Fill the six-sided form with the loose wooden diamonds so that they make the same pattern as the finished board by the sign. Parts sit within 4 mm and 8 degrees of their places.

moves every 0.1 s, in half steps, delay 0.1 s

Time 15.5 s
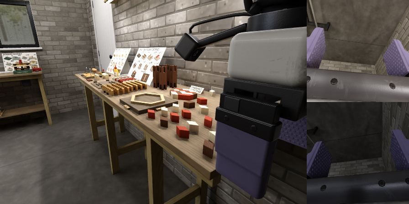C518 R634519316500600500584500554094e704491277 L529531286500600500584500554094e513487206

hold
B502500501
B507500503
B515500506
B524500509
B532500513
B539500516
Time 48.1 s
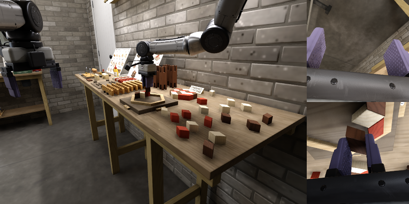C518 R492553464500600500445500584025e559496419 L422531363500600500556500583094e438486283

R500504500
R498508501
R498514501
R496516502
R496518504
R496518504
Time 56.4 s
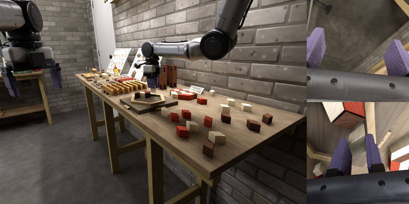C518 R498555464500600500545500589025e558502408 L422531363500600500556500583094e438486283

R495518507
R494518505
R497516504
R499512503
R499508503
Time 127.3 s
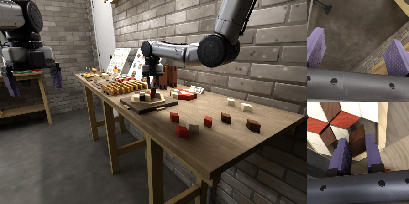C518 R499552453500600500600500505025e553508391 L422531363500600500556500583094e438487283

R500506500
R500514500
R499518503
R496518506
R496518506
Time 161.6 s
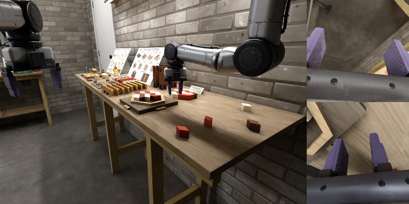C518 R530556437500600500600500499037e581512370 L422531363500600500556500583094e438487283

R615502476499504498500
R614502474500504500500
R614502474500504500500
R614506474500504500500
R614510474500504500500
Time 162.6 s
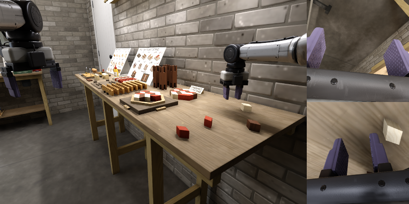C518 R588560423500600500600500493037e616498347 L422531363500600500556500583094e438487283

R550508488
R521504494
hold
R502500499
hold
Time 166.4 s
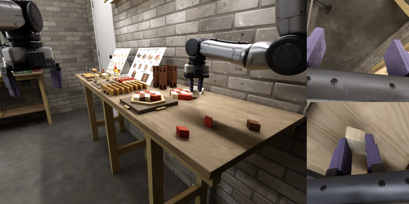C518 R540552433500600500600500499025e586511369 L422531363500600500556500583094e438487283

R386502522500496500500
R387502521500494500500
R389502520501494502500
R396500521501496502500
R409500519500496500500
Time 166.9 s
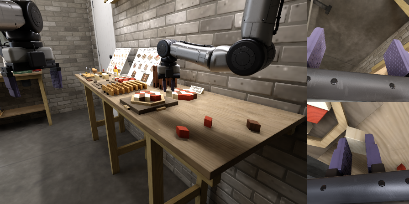C518 R511553439500600500600500503025e564512380 L422531363500600500556500583094e438487283

R436500514
R465500506501498502500
R489500501501498502500
hold
R498500501
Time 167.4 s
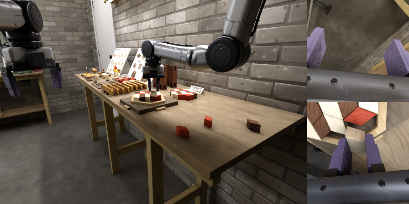C518 R499553442500600500600500505025e557511383 L422531363500600500556500583094e438487283

hold
R500502500
R500506500
R501512502
R497516504500502500500
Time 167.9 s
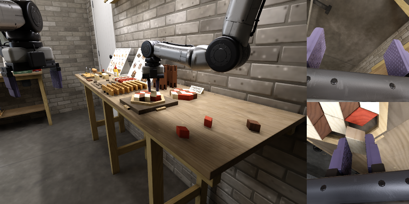C518 R499553442500600500600500505025e556511384 L422531363500600500556500583094e438487283

R496518506
R496518504
R498518505
R499518503
R499514503
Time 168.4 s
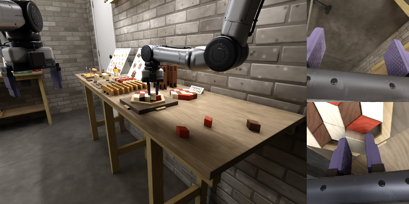C518 R498558443500600500600500505025e555510384 L422531363500600500556500583094e438487283

R498510501
R498506501500500500515
R498504501500500500512
hold
R500500500
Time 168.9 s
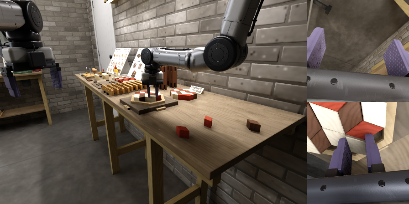C518 R498560443500600500600500504028e555510385 L422531363500600500556500583094e438487283

hold
hold
hold
R500496500
R502492499
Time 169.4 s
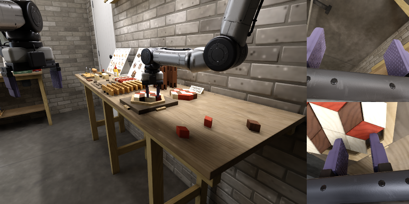C518 R498560443500600500600500505037e555510385 L422531363500600500556500583094e438487283

R506486495500502500500
R515480486500506500500
R535482462500512500500
R556490438500516500500
R572498421499518498500
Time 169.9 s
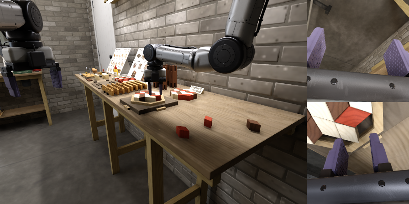C518 R505556436499600500600501497037e561512377 L422531363500600500556500583094e438487283

R580500413499520498500
R581502412500520500500
R583502411500520500500
R581502412500520500500
R581500412500520500500
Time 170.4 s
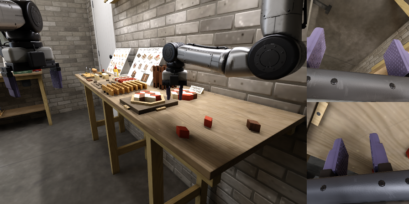C518 R525556414500600500598500480037e577511351 L422531363500600500556500583094e438487283

R583502411499520498500e567466402
R580504415499520498500e580460418
R576516419500520500500e582456432
R567526428500518500500e576456446
R546528448500514500500e556468470
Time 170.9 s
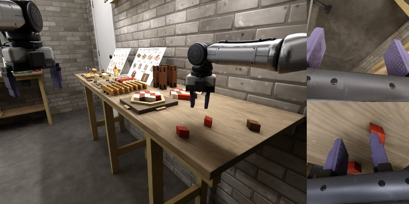C518 R544559392500600500593500463037e596501330 L422531363500600500556500583094e438487283

R525520474500510500500e536482491
R509512491
hold
hold
hold
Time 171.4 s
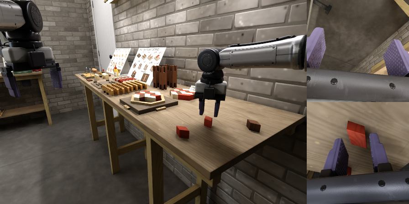C518 R548562388500600500591500459037e601499329 L422531363500600500556500583094e438487283

R500506500
R500514500
R500520500
R500520500
R500514500
R500508500
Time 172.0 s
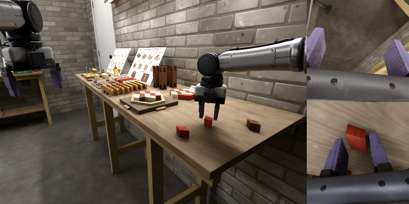C518 R548565388500600500591500459037e600499329 L422531363500600500556500583094e438487283

R500504500
hold
hold
R500500500500500500464
hold
hold
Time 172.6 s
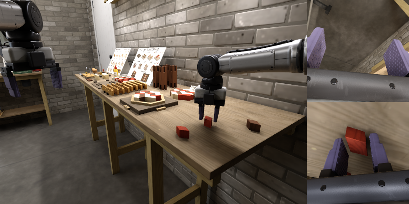C518 R548566388500600500591500459036e600499329 L422531363500600500556500583094e438487283

hold
hold
hold
R500498500
R500488500
R496474502500496500500
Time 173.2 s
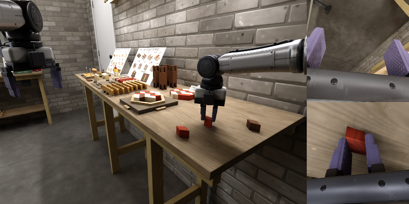C518 R548566388500600500591500459025e600499329 L422531363500600500556500583094e438487283

R487450511500486500500
R477434521500476500500
R462440532500468500500
R451460540498464501500
R446482545499462498500
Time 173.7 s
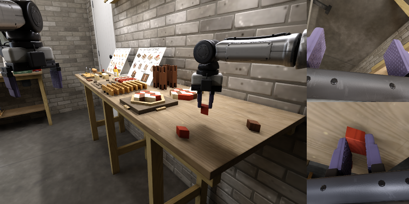C518 R542553393500600501597500476025e600503338 L422531363500600500556500583094e438487283

R445494547499462498500e479530587
R445500547500462500500
R445500547501462502500
R445500546498462501500
R446500545500462500500
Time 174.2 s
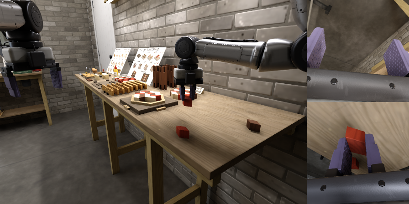C518 R528552405500600500599500510025e593509359 L422531363500600500556500583094e438487283

R445500547500462500500
R447500547500462500500
R445498547500462500500
R445498547500462500500
R445500546501462502500
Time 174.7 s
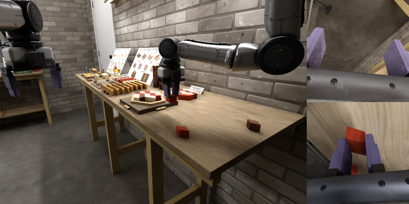C518 R515552418501600500590499543025e584511378 L422531363500600500556500583094e438487283

R445500546499464503500
R446500545500464500500
R445500547500462500500
R445502547500462500500
R447502547500462500500
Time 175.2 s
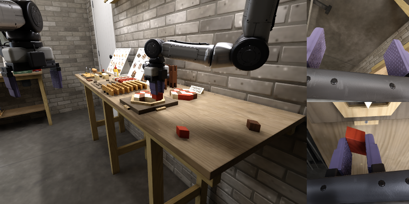C518 R501552430500600500571500570025e572508395 L422531363500600500556500583094e438487283

R450502543500462500500
R456500538501464502500
R469500527501472502500
R484500513500482500500
R494500505500492500500
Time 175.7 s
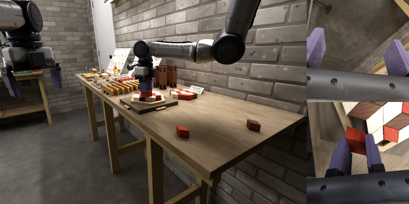C518 R490553439500600500548500588025e564505405 L422531363500600500556500583094e438487283

hold
hold
hold
R500506500
R498512501
R496518502
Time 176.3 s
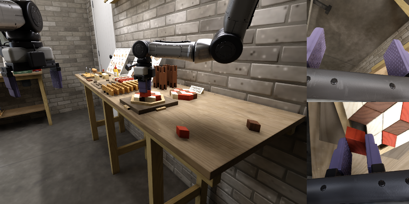C518 R490553440500600500546500589025e564505405 L422531363500600500556500583094e438487283

R496518504
R496518506
R496518506
R497516504
R498514501
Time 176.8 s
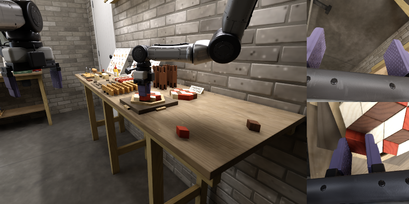C518 R489558441500600500546500589025e562504405 L422531363500600500556500583094e438487283

R500510500
R500508500500500500515
R500504500500500500511
hold
hold
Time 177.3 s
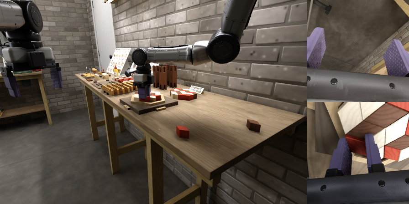C518 R489560441500600500546500589027e561505404 L422531363500600500556500583094e438487283

hold
hold
hold
R502494499
R505488497
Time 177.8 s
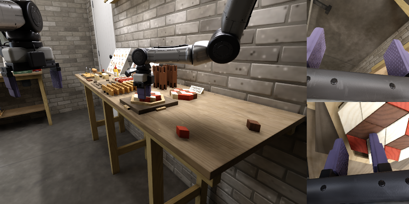C518 R489560441500600500546500589036e561505404 L422531363500600500556500583094e438487283

R521476489500502500500
R541466475500504500500
R566470458500506500500
R584482444500506500500
R595494439499506498500
